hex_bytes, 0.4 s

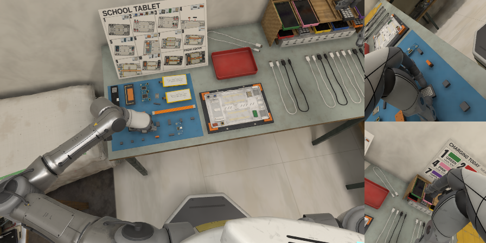R 428 490 460, 0 100 0, -6 0 100, 104, tips 9 -10 133, 25 112 135, 7 113 135, -11 113 131. L -172 945 327, -4 100 9, -100 -4 -2, 9, tips 17 -33 123, 18 -69 124, 7 -47 80, -11 -44 71. Base. Camera 956, -1 93 36, 100 1 0

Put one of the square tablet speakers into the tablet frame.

800800800800800800000800800800800800800800800800800800800800800800800800800FFF8027E57EC7FD80D7EC8018007CB8007FF7E1800800800
